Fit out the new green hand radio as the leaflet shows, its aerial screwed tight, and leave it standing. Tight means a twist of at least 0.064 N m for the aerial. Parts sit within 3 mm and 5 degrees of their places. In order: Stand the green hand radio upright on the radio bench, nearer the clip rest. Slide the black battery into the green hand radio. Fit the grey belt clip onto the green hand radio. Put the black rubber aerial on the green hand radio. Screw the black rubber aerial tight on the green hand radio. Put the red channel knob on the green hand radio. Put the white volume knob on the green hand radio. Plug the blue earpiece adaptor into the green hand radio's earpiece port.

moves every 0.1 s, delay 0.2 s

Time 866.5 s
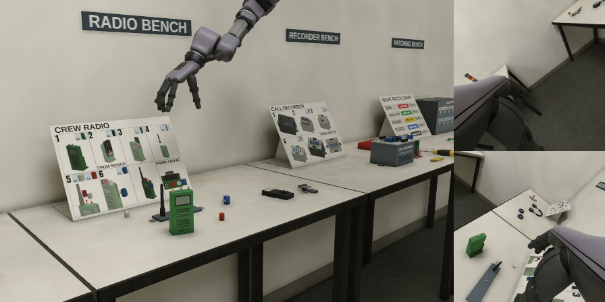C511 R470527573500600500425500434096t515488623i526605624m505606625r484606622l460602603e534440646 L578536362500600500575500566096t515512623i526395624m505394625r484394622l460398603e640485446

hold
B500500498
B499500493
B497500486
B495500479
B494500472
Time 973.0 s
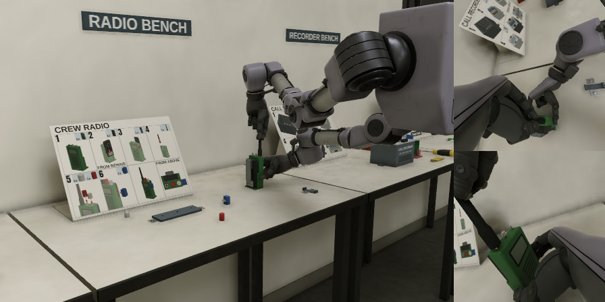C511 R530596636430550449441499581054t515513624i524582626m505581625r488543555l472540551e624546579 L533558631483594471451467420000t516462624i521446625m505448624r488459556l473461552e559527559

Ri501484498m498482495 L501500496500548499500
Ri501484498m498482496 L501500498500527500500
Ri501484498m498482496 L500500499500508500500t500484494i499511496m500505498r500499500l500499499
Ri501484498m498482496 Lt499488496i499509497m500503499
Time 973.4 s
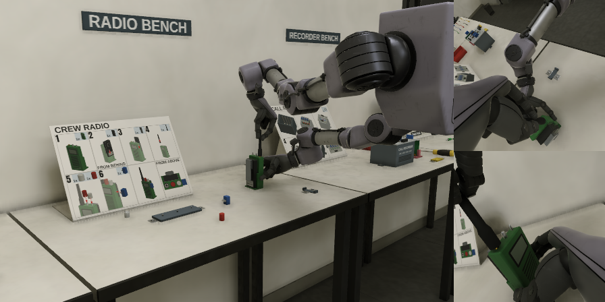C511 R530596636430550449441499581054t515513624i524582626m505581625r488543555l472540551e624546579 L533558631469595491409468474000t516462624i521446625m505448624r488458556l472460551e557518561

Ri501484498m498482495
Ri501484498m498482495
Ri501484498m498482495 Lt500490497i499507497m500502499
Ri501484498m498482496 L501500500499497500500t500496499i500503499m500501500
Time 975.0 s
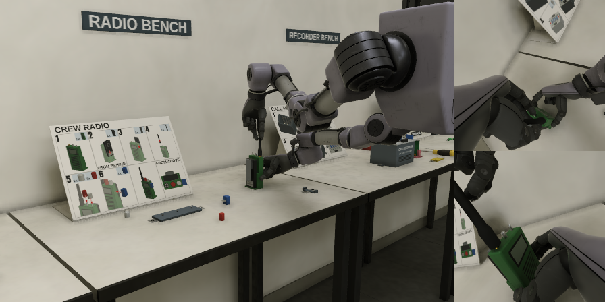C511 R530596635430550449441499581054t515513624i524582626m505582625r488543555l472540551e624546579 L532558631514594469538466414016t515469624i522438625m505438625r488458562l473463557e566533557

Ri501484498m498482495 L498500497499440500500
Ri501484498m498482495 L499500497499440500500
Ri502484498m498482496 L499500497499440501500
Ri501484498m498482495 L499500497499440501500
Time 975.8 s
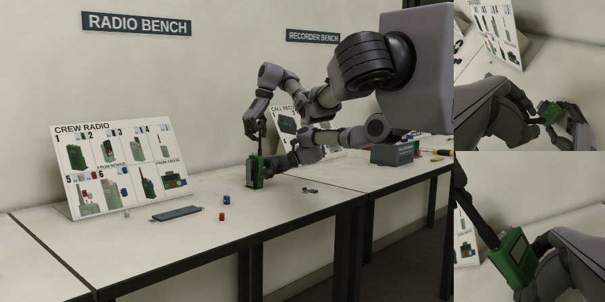C511 R530596635430550449441499581054t515513624i524582626m505581625r488543555l472540551e624546579 L532558631530594516582466546015t515468624i522438625m505438625r489460566l473463559e568523561

Ri502484498m498482496
Ri502484498m498482495 Lm500501500
Ri502484498m498482495 Lt500496500i500504500m500504500
Ri502484498m498482495 L500500501500501500500m500504500
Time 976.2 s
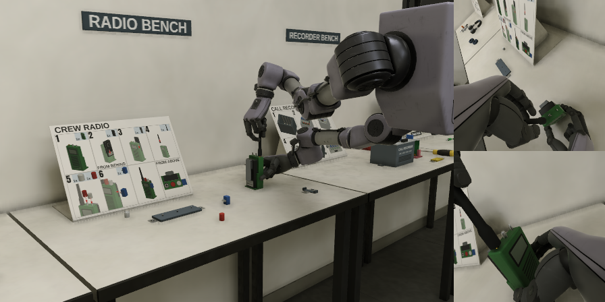C511 R530596635430550449441499581054t515513624i524582626m505582625r488543555l472540551e624546579 L532558631529594518579466551015t515468624i522438625m505439625r489460566l473463559e567523561

Ri502484498m498482495 L500500501500504500500t500496500i500504500m500505500
Ri502484498m498482495 L500500501500509500500t500496500i500505500m500505500
Ri502484498m498482496 L500501501500526500500t500498500m500505500
Ri502484498m498482496 L500501503500546499500t500501500i500505500m500501500
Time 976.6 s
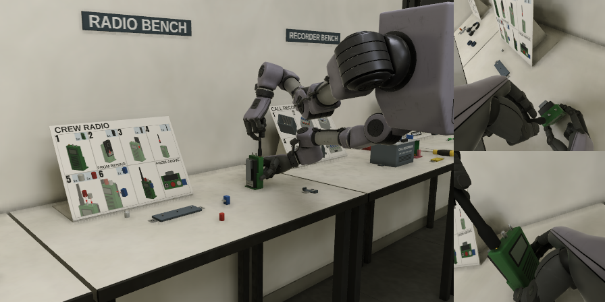C511 R530596635430550449441499581054t515513624i524582626m505581625r488543555l472540551e624546579 L532558631530594516582466546006t515464624i521443625m505444625r489460566l473463559e568524561

Ri502484498m498482496 L501501503500557499500t500493498i500503499m500502499r500500499
Ri502484498m498482495 L501500503501559500500t501485495i500506497m500505497r500500497l500500498
Ri502484498m498482495 L502500503501560500500t502478492i499509496m500508496
Ri502484498m498482495 L502500503501560499500t501481493r500500497l500500497
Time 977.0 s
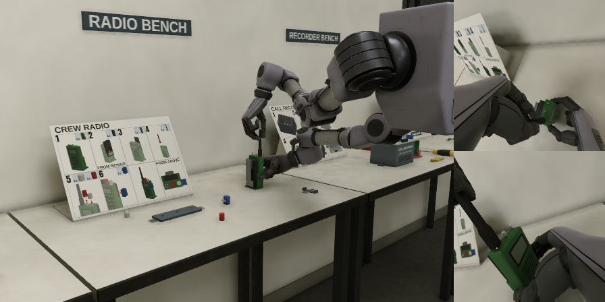C511 R530596636430550449441499581054t515513624i524582626m505582625r488543555l472540551e624546579 L532558632533594492592466481003t516463624i521445626m505446625r489460565l473463559e568530559

Ri502484498m498482495 L502500502501559499500i499510496m500509496r500500497
Rt501534492i502484498m498482495 L503500501501559499500l500500498
Ri502484498m498482495 L504500501501559499500m500508496r500500497l500500498
Ri502484498m498482495 L504500500500558499500
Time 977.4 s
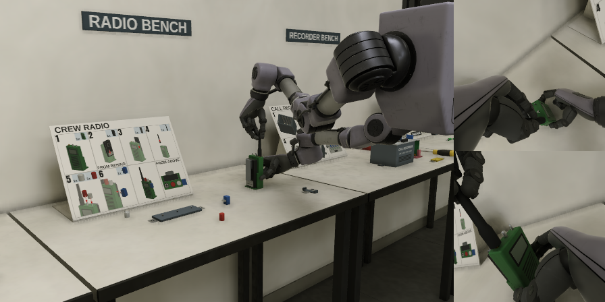C511 R530596636430550449441499581054t515513624i524582626m505582625r488543555l472540551e624546579 L533558632517594470545466418000t517461624i521445625m505447625r489460561l473463556e566533557

Ri502484498m498482495 L504500499500559499500t500482493r500499497l500499498
Ri502484498m498482495 L503500498500559499500
Ri502484498m498482495 L502500498501559499500
Ri502484498m498482495 L502500497500559499500r500499498l500499498
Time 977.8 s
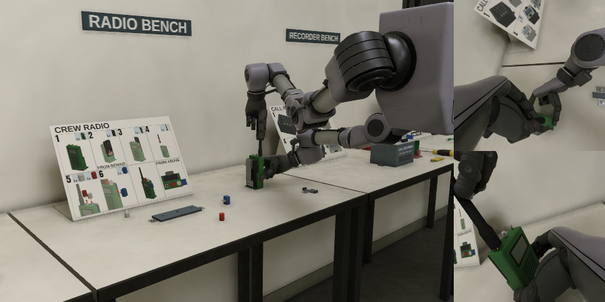C511 R530596636430550449441499581054t515513624i524582626m505582625r488543555l472540551e624546579 L533559631489594468468466412000t517461624i521445625m505447625r488459558l473462553e561529558

Ri502484498m498482495 L502500497500560499500
Rt502534492i502484498m498482495 L501500497500557499500
Ri502484498m498482496 L501499497500537499500
Ri502484498m498482496 L500499498500517500500
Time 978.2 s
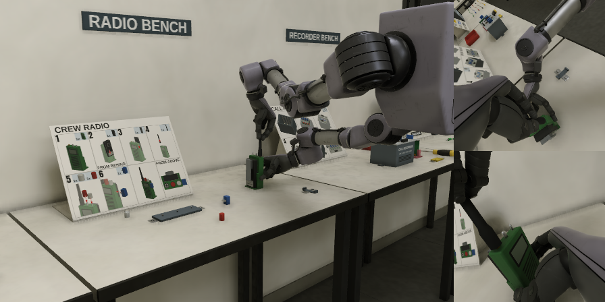C511 R530596636430550449441499581054t515513624i524582626m505581625r488543555l472540551e624546579 L533559631470594487413467463000t517461624i521445625m505447625r488458556l472461551e557519561

Ri502484498m498482496
Ri502484498m498482495
Ri502484498m498482495
Ri502484498m498482495
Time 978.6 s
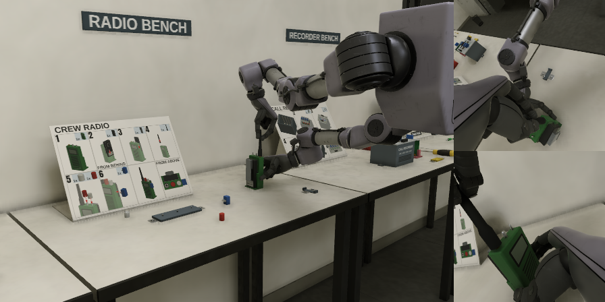C511 R530596636430550449441499581054t515513624i524582626m505581625r488543555l472540551e624546579 L533559631468595491408467476000t517461624i521445625m505447625r488458556l472461551e557517562

Ri502484498m498482495
Ri502484498m498482495
Ri502484498m498482495
Ri502484498m498482495
Ri502484498m498482495
Ri502484498m498482495
Ri502484498m498482495 L500499500499498500500t499490497i500506498m500504498l500499500
Ri502484498m498482495 L500499499499496500500t500499500i500501500m500501500l500499500
Ri502484498m498482495 L500499500500484500500t500501500i500499500m500499500l500501500
Ri502484498m498482496 L500499501500464501500l500501500
Ri502484498m498482496 L499500503499448501500t500500499i500499499m500499499
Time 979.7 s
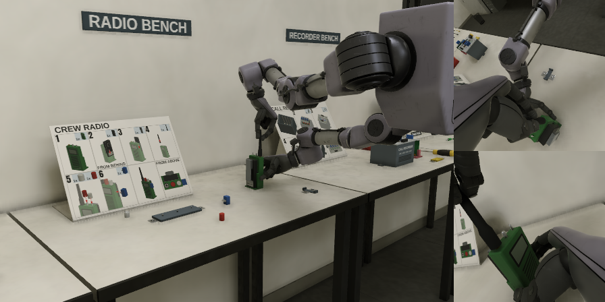C511 R530596636430550449441499581054t515513624i524582626m505581625r488543555l472540551e624546579 L533558631469594489410467472002t517462625i521444626m505447625r488458556l472460551e557519561

Ri502484498m498482496 L498500503499442500500t500500499m500499499
Ri502484498m498482495 L498500502500441500500t500504500i500495500m500496500
Ri502484498m498482495 L498501501500440501500t499505500i500495500m500494500r500501504l500501504
Ri502484498m498482495 L497501501499440501500r500501505
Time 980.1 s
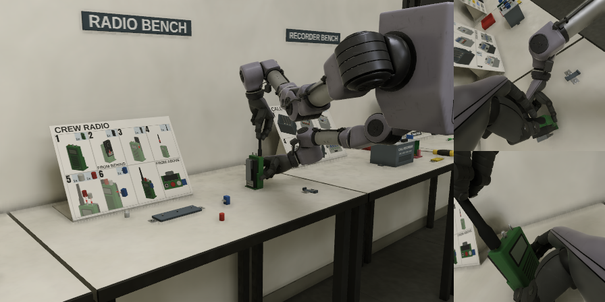C511 R530596635430550449441499581054t515513624i524582626m505581625r488543555l472540551e624546579 L533558631484594471451466420006t516464624i521442625m505444625r488458556l473461551e560528559

Ri502484498m498482495 L497501501499439501500t499501500i500499500r500500506l500500506
Ri502484498m498482495 L497500500500440501500r500501506l500500504
Ri502484498m498482496 L497501498500440501500r500501505l500500503
Ri502484498m498482496 L497500498499440500500l500501502
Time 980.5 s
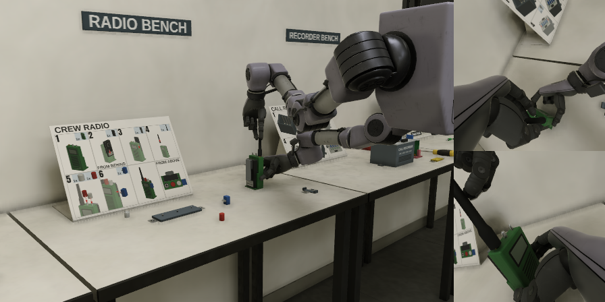C511 R530596636430550449441499581054t515513624i524582626m505581625r488543555l472540551e624546579 L532558632511594467528466411015t515468624i522438625m505439625r488459562l473462557e565533557

Ri502484498m498482495 L498501497499440500500
Ri502484498m498482495 L498500497499440501500
Ri502484498m498482495 L499501497499441501500
Ri502484498m498482495 L499500497499440501500
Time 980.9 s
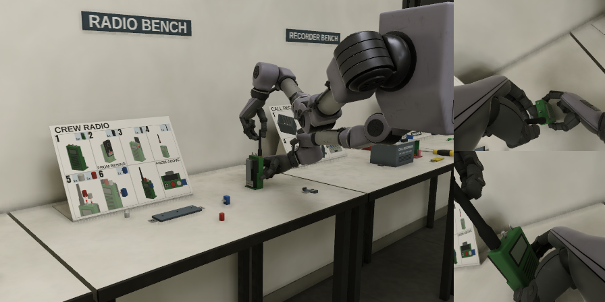C511 R530596635430550449441499581054t515513624i524582626m505581625r488543555l472540551e624546579 L532558631532594487586465463015t515468624i522438625m505439625r489460566l473463559e568531558

Ri502484498m498482495 L500500496499440500500
Ri502484498m498482496 L501500497499452500500
Ri502484498m498482495 L500500498499474501500
Ri502484498m498482495
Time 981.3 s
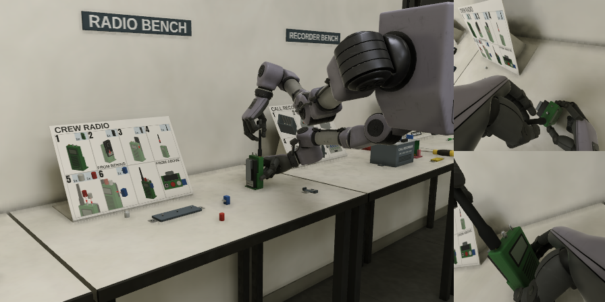C511 R530596635430550449441499581054t515513624i524582626m505581625r488543555l472540551e624546579 L532558631531594514585466539015t515468624i522438625m505439625r489460566l473463559e567524561

Ri502484498m498482495 L500500499500499500500
Ri502484498m498482496
Ri502484498m498482496
Ri502484498m498482495 Lt500498500i500502500m500502500
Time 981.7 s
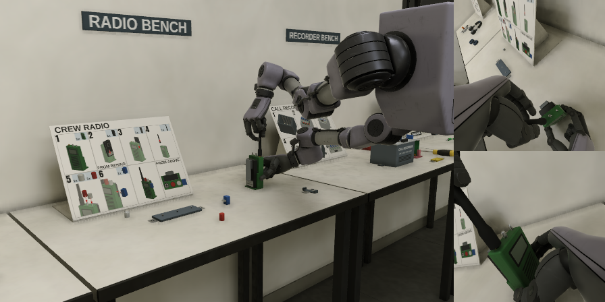C511 R530596635430550449441499581054t515513624i524582626m505581625r488543555l472540551e624546579 L532558631529594518579467551015t515468624i522438625m505439625r489460566l473463559e567523561

Ri502484498m498482495 L500501500500501500500t500496500i500504500m500504500
Ri502484498m498482495 L500501500500503500500i500504500
Ri502484498m498482495 L500501500500505500500t500498500i500504500m500504500
Ri502484498m498482495 L500500501500516500500t500501500i500504500m500504500
Ri502484498m498482496 L500500503500537499500i500505500m500504500
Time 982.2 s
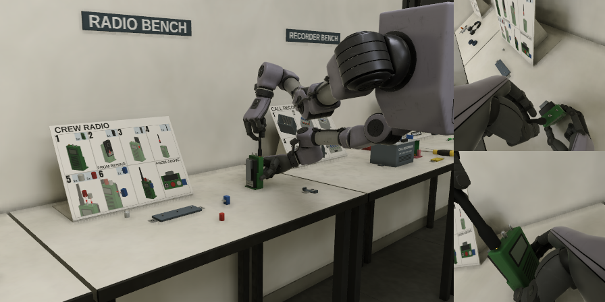C511 R530596635430550449441499581054t515513624i524582626m505581625r488543555l472540551e624546579 L532558631529594517580466549009t515465624i521442625m505443625r489460566l473463559e567524561

Ri502484498m498482496 L500500503501553499500i500505500m500504500
Ri502484498m498482495 L501501503501558500500t500497499i500501499m500500499
Ri502484498m498482495 L502501503501560500500t501489497i500504498m500503498r500500499l500499499
Ri502484498m498482495 L503500503500559500500t501482494i499508496m500505497r500500497l500500497
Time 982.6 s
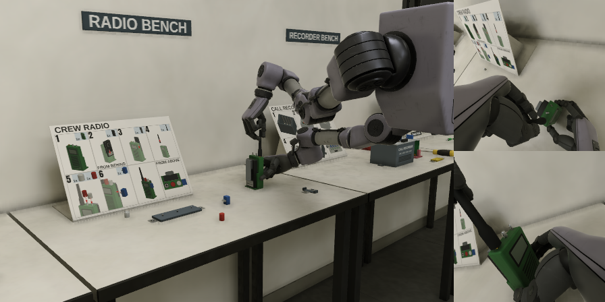C511 R530596636430550449441499581054t515513624i524582626m505581625r488543555l472540551e624546579 L532558631535594499594465500006t515467624i521446626m505447625r489460566l473463559e568530559

Ri502484498m498482495 L503500502501560500500t501482493i499510496m500508496
Ri502484498m498482495 L503500502501560499500t501483494i499510496r500500497l500500498
Ri502484498m498482495 L503500501501559499500r500500497l500500498
Ri502484498m498482495 L503500500500559499500i499510496l500500498
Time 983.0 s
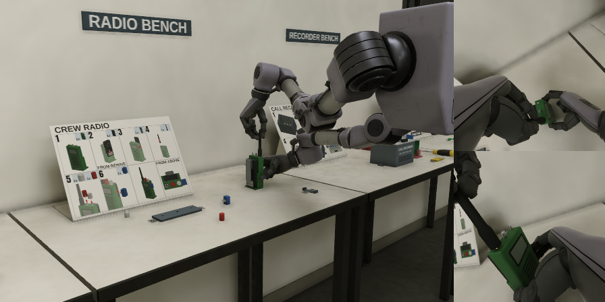C511 R530596635430550449441499581054t515513624i524582626m505582625r488543555l472540551e624546579 L533559632522594474562466429001t516462623i521446625m505448624r489460563l473463557e566533557

Ri502484498m498482496 L504500499500560499500m500506497r500500497l500500498
Ri502484498m498482496 L504500499500559499500
Rt503534492i502484498m498482496 L503500498501558499500i499511496r500499497l500499498
Ri502484498m498482495 L503500498501559499500
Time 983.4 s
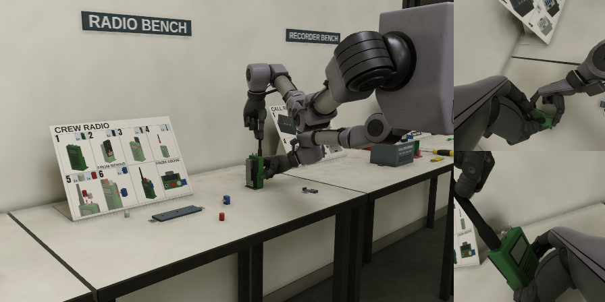C511 R530596636430550449441499581054t515513624i524582626m505581625r488543555l472540551e624546579 L533559631496594466488466407000t516462623i521446625m505449623r489460559l473462554e562530558

Ri502484498m498482495 L502500497500559499500
Ri502484498m498482495 L501500496500559499500r500499499l500499498
Rt502534492i502484498m498482495 L501500497500548499500
Ri502484498m498482496 L501500498500527500500
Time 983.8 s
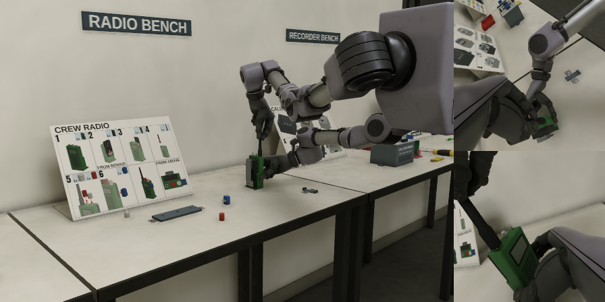C511 R530596636430550449441499581054t515513624i524582626m505581625r488543555l472540551e624546579 L533559631473594480422467447000t516462624i521446625m505449623r488459557l473462553e557521561

Ri502484498m498482496 L500500499500509500500
Ri502484498m498482496 L500500499500501500500t499490497i499508497m500503499r500499499l500499500
Ri502484498m498482495
Ri502484498m498482495
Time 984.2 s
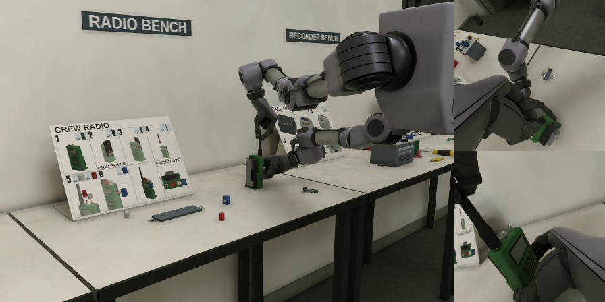C511 R530596636430550449441499581054t515513624i524582626m505581625r488543555l472540551e624546579 L533558631469595491408468477000t516462624i521446625m505449624r488458556l472461551e557517562

Ri502484498m498482495 L500500500500498500500t500494498i500504498m500501499
Ri502484498m498482496 L500500500500496500500t500499500i500501500m500500499
Ri502484498m498482496 L500500501500484500500t500501500i500499500m500499500
Ri502484498m498482496 L500500502499464501500
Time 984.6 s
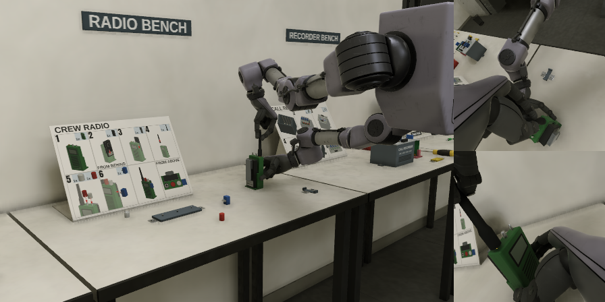C511 R530596635430550449441499581054t515513624i524582626m505581625r488543555l472540551e624546579 L533558631469595491409468475001t515463624i521445625m505448624r488457555l472460551e557518561

Ri502484498m498482495 L499501503499448501500i500499500m500499500
Ri502484498m498482495 L498501503500442500500t500500499i500499500
Ri502484498m498482495 L497500502500441500500t501503500i500496500m500496500
Ri502484498m498482496 L497500501499439501500t501504500i500496500m500496500
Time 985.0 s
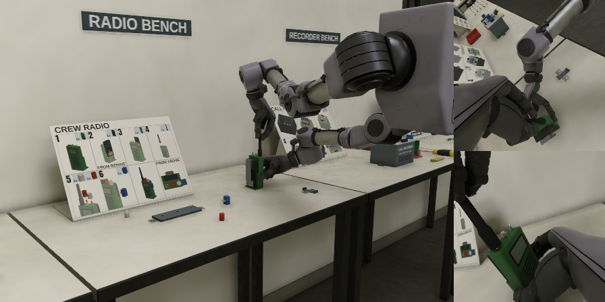C511 R530596636430550449441499581054t515513624i524582626m505581625r488543555l472540551e624546579 L533558631478594475435467432005t515465624i521444626m505447624r488457555l472460551e559526559

Ri502484498m498482496 L497500501499440501500m500497500
Ri502484498m498482495 L498501500500441501500t499501500i500497500m500496501r500502505l500502503
Ri502484498m498482495 L497501500500442501500t499499500i500499500r500501505l501502505
Ri502484498m498482495 L497501499499442500500m500497501r500501505l501502506
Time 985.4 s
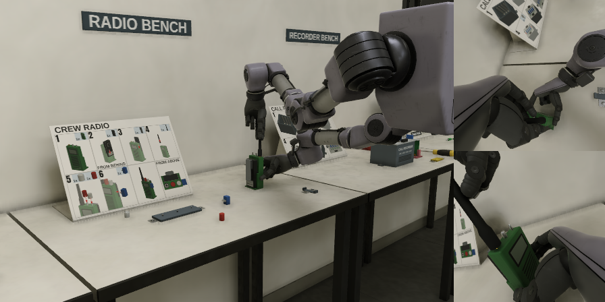C511 R530596636430550449441499581054t515513624i524582626m505581625r488543555l472540551e624546579 L532558631505594466510466407013t516469624i522440626m505443624r488457556l472460551e564532557

Ri502484498m498482495 L497500499499440500500r500501505l500501505
Ri502484498m498482496 L498500497499441501500r500501505
Ri502484498m498482496 L499500497499440501500m500499500r500501504l500500502
Ri502484498m498482496 L500501497499440501500
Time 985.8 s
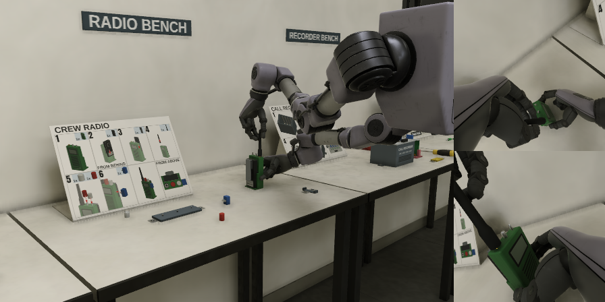C511 R530596636430550449441499581054t515513624i524582626m505581625r488543555l472540551e624546579 L532558632528594480576466445014t515468624i522439626m505439625r489459563l473463558e568532558

Ri502484498m498482495 L499500497499441501500
Ri502484498m498482495 L500500496499440500500
Ri502484498m498482495 L500500496500452500500
Ri502484498m498482496 L500500498500473501500
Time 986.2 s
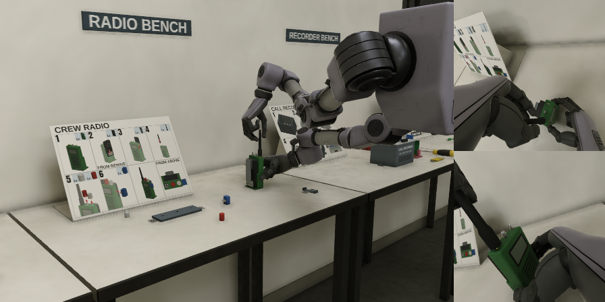C511 R530596636430550449441499581054t515513624i524582626m505581625r488543555l472540551e624546579 L532558631533594507592466521014t515467624i522439626m505439625r489460566l473463559e568526561

Ri502484498m498482496
Ri502484498m498482495 L500500500499499500500
Ri502484498m498482495
Ri502484498m498482495
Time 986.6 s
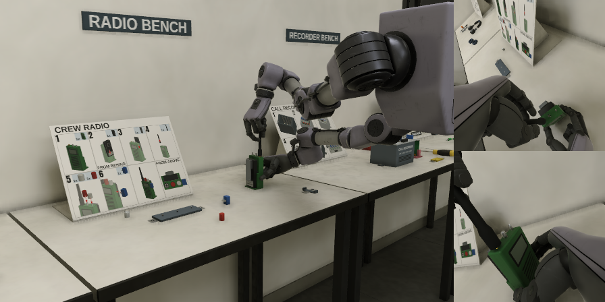C511 R530596636430550449441499581054t515513624i524582626m505581625r488543555l472540551e624546579 L532559631528594518579467551014t515467624i522439626m505439625r489460566l473463559e567523561

Ri502484498m498482496 Lt500498500i500504500m500503500
Ri502484498m498482496 L500500500500501499500t500496500i499506500m500505500
Ri502484498m498482495 L500500500500503499500t500496500i499506499
Ri502484498m498482495 L500500500500506500500t500496500i499506499m500505500
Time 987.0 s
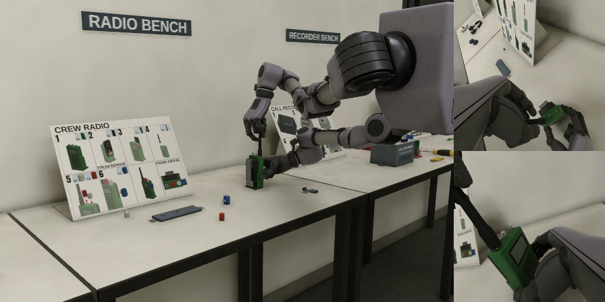C511 R530596636430550449441499581054t515513624i524582626m505581625r488543555l472540551e624546579 L532559631528594517579467551011t515466624i522441626m505440625r489460566l473463559e567523562

Ri502484498m498482495 L500501500501517500500t500501500i499505500m500505500
Ri502484498m498482496 L500501502501536500500i500499500m500505500
Ri502484498m498482496 L500501503500552500500t500495499i500502499m500501499
Ri502484498m498482496 L501500503500558500500t501486496i500505498m500502498r500500498l500500498
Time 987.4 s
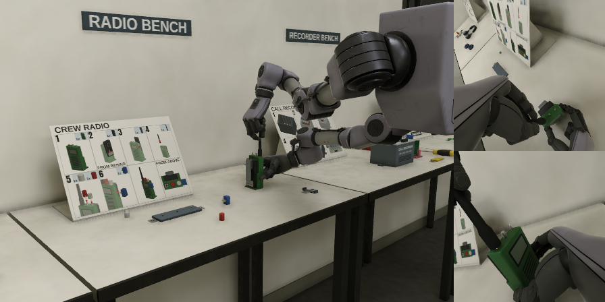C511 R530596636430550449441499581054t515513624i524582626m505581625r488543555l472540551e624546579 L532559631532594513587466536005t515466625i521446626m505446626r489460566l473463559e568526560

Ri502484498m498482495 L501500503501559499500t501480493i499509496m500505496r500500497
Ri502484498m498482495 L501500503501559499500t501480492i499511495m500508496r500500497l500500497
Ri502484498m498482495 L502500502501559500500i499512495r500500497
Ri502484498m498482495 L504500502501559500500r500500497l500500498
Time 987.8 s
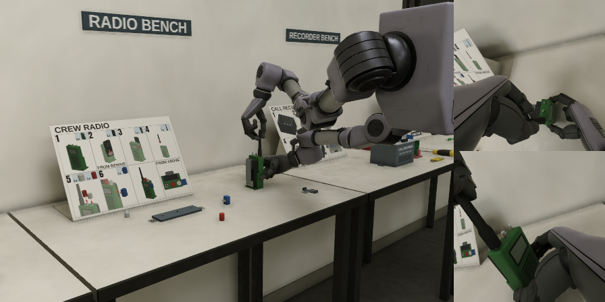C511 R530596636430550449441499581054t515513624i524582626m505582625r488543555l472540551e624546579 L532559632531594485585465461001t516462624i521446625m505447624r489460563l473463558e568532558

Ri502484498m498482496 L504500501501559499500t500482493r500500497l500500498
Ri502484498m498482496 L503500500501559499500r500499497l500500498
Ri502484498m498482495 L503500499500559499500
Ri502484498m498482495 L504500499500560499500r500499497l500499498
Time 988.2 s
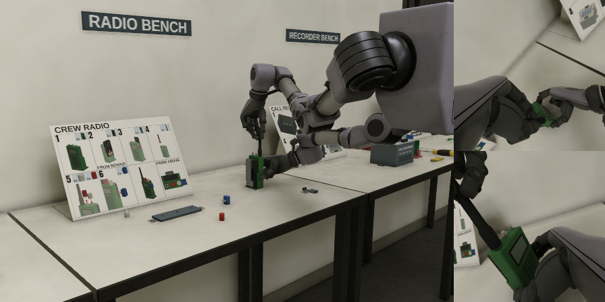C511 R530596636430550449441499581054t515513624i524582626m505581625r488543555l472540551e624546579 L532559632510594468528466410000t516462624i521446625m505447624r489460560l473463555e564532557

Ri502484498m498482495 L503500498500559499500
Ri502484498m498482495 L503500497500559499500
Ri502484498m498482496 L502500497500560499500r500499499l500499498
Ri502484498m498482496 L501500496500560499500
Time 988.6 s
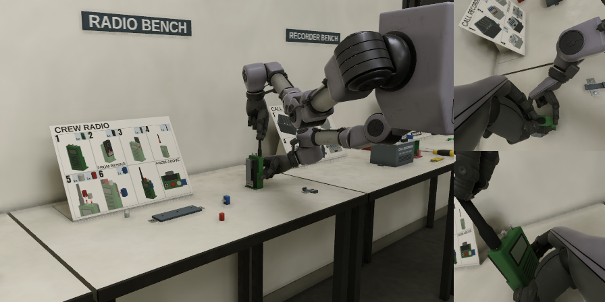C511 R530596636430550449441499581054t515513624i524582626m505581625r488543555l472540551e624546579 L533559631483594471451467419000t516462624i521446625m505447624r488458557l473462553e559527559

Ri502484498m498482496 L501500496500548499500
Rt501534492i502484498m498482495 L501500498499527499500
Ri502484498m498482495 L501500499499508500500t499485494i499511496m500505497r500499500l500499500
Ri502484498m498482495 Lt499488496i499509497m500503498
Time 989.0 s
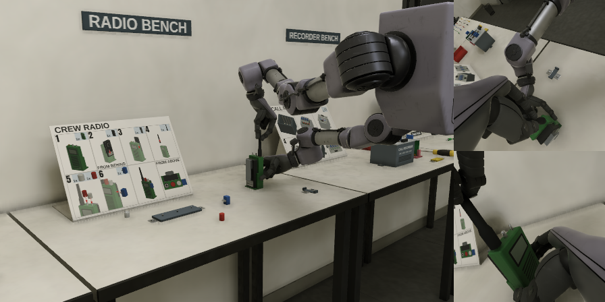C511 R530596636430550449441499581054t515513624i524582626m505581625r488543555l472540551e624546579 L533559631469595491409468474000t516462624i521446625m505447624r488458556l472461551e557518561

Ri502484498m498482496
Ri502484498m498482496
Rt502534492i502484498m498482495 L500500500499499500500t500493498i500505498m500502499
Ri502484498m498482495 L500500500499496500500t500499500i500501500m500501500
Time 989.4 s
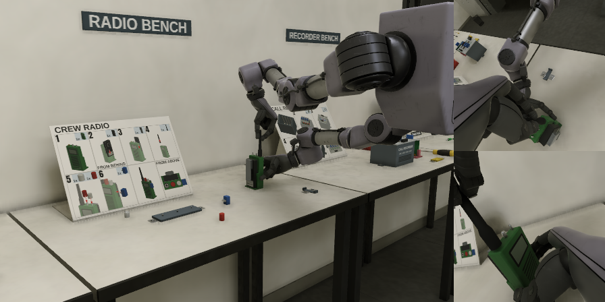C511 R530596636430550449441499581054t515513624i524582626m505581625r488543555l472540551e624546579 L533559631469595492408468476001t515462624i521446626m505447624r488457556l472460551e557517562

Ri502484498m498482495 L499500500500484500500t500501500i500499500m500499500
Ri502484498m498482495 L499500501500464501500
Ri502484498m498482496 L498500503499447501500i500499500m500499500
Ri502484498m498482495 L498500503499441500500t500500499i500499500m500499500
